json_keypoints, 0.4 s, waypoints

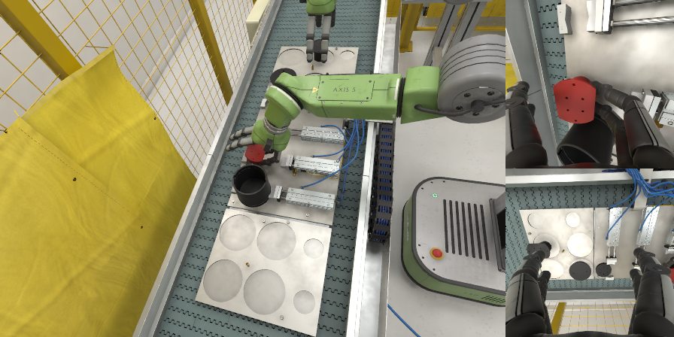R 633 -142 188, 0 0 -100, 0 100 0, 126, tips 18 -74 147, 18 74 147, -18 74 147, -18 -74 147. L 751 149 31, 38 0 -93, -93 0 -38, 84, tips 18 8 146, 18 -92 137, -18 -92 137, -18 8 147. Camera 530 572 695, 29 -47 -83, -95 -27 -18
{"right": {"points": [633.6, -141.6, 308.1, 633.4, -214.7, 188.2, 633.5, -68.6, 188.1], "thumb": [18.4, -73.8, 146.7], "index": [18.4, 73.6, 146.7], "middle": [-18.4, 73.6, 146.7], "ring": [-18.4, -73.6, 146.7]}, "left": {"points": [706.1, 149.7, 141.9, 703.0, 149.6, 11.1, 799.6, 149.4, 50.4], "thumb": [18.0, 7.9, 146.2], "index": [18.4, -92.4, 136.8], "middle": [-18.4, -92.2, 136.7], "ring": [-18.4, 8.5, 146.8]}}

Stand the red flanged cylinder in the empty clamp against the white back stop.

{"right": {"points": [633.5, -141.5, 308.1, 633.4, -214.6, 188.1, 633.5, -68.5, 188.1]}, "left": {"points": [702.8, 149.5, 140.2, 699.7, 149.3, 9.4, 796.3, 149.2, 48.6], "thumb": [18.0, 8.4, 145.8], "index": [18.4, -92.5, 136.7], "middle": [-18.4, -92.0, 137.4], "ring": [-18.4, 8.3, 146.9]}}
